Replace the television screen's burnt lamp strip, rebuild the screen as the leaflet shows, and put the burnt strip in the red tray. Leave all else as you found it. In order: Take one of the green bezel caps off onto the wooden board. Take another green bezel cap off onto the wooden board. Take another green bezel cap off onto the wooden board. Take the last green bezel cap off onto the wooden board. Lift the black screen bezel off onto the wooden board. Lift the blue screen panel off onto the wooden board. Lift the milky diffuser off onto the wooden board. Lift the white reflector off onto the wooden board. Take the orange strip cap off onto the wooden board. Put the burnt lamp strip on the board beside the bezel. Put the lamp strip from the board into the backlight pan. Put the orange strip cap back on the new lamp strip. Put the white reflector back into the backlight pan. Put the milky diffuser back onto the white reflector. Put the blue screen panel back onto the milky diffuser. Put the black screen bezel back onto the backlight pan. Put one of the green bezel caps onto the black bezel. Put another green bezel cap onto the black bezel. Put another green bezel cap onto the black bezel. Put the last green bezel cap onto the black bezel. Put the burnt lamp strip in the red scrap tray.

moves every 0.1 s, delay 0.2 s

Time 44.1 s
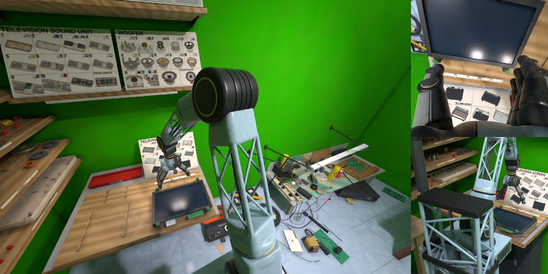C532 R448663396500600500409500459152t500408676i530590678m500590678r470590678e507519330

hold
Ri500503499r500503499
Ri500513494r500513494
Ri500520490r500520490
Ri500527483r500527483
Ri500521485r500521485
Ri500513489r500513489
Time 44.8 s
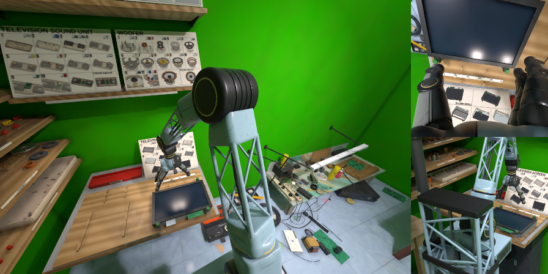C532 R448663396500600500409500459152t500408676i530606671m500590678r470606671e507519330

Ri500507494r500507494
hold
hold
B499500497
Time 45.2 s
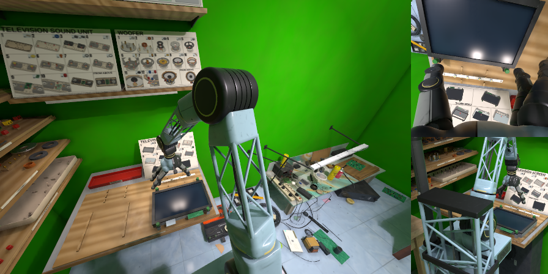C532 R448663396500600500409500459152t500407676i530624657m500590678r470624657e507519330

B498500489
B496500478
R501500501 B495500467
B493500457
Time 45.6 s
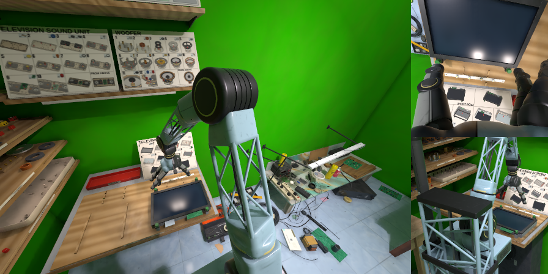C532 R448663396500600500409500459152t500407676i530625657m500590678r470625657e507519330

R501500501 B491500449
B489501441
R502499500 B488501434
B488501429
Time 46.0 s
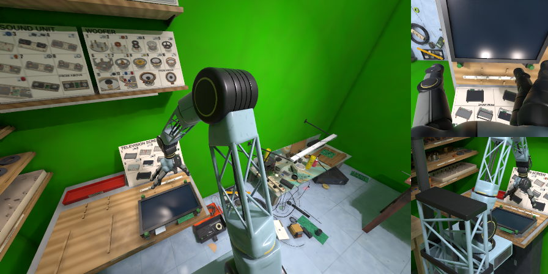C532 R448663396500600500409500459152t500407676i530625657m500590678r470625657e507519331

B487501426
B487501424
B487501424
B487501426
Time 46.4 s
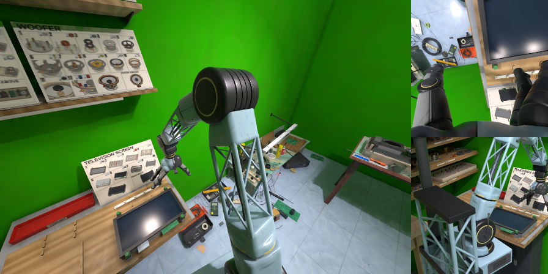C532 R448663396500600500409500459152t500407676i530625657m500590678r470625657e505519330

B487501429
B488501434
B490501441
B491501449
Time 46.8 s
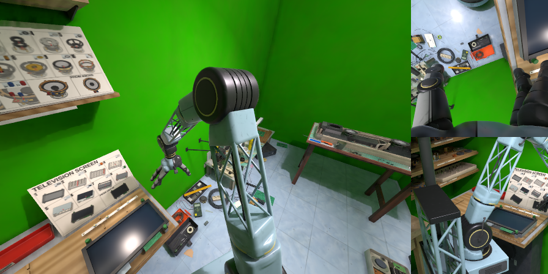C532 R448663396500600500409500459152t500407676i530625657m500590678r470625657e505519330

R499500499 B493501457
R499500499 B494500467
B496500478
B498500489
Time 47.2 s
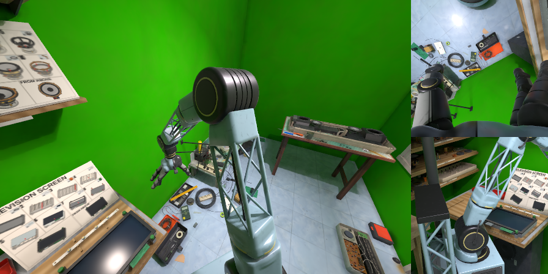C532 R448663396500600500409500459152t500407676i530625657m500590678r470625657e507519330

R499500499 B496500497
B487500500
B474500501
B461500502
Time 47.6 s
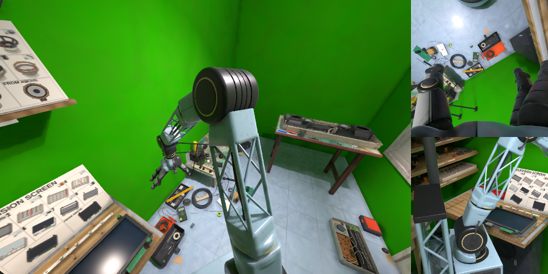C532 R448663396500600500409500459152t500407676i530625657m500590678r470625657e507519330

B451500502
R500499499 B444500502
B438500501
B435500501
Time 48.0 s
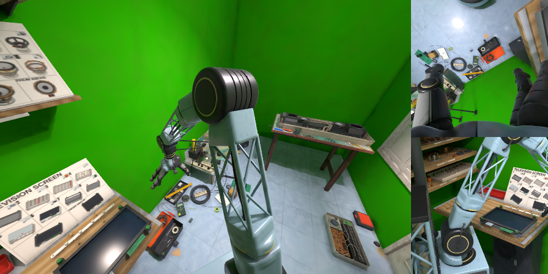C532 R448663396500600500409500459152t500407676i530625657m500590678r470625657e507519330

B435500501
B437500501
B441500501
B449500500
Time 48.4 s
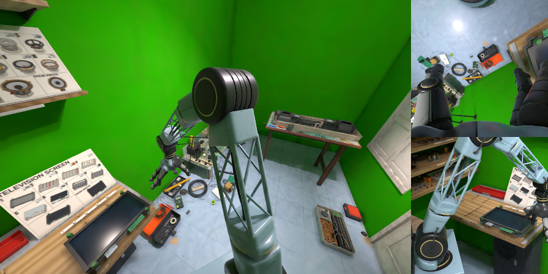C532 R448663396500600500409500459152t500407676i530625657m500590678r470625657e506519333

B459500500
B471500500
B483500500
B494500502
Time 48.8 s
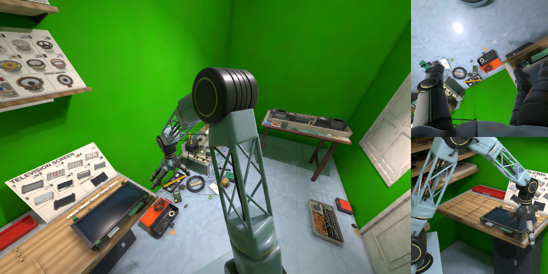C532 R448663396500600500409500459152t500407676i530625657m500590678r470625657e507519331

B498500509
B497500521
B494500533
R499499498 B492500545
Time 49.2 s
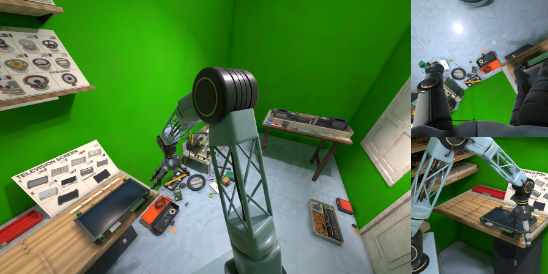C532 R448663396500600500409500459152t500407676i530625657m500590678r470625657e508519330

B491500554
R499500499 B490499563
B488499569
B487499573
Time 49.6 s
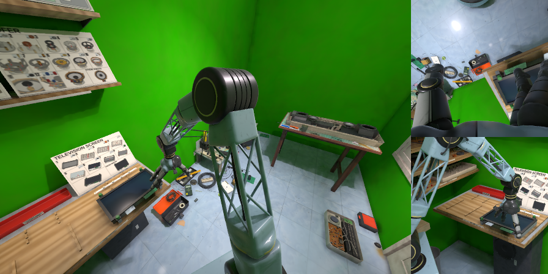C532 R447663396500600500409500459152t500407676i530625657m500590678r470625657e508519331

B487499574
B487499574
B487499572
B488499568
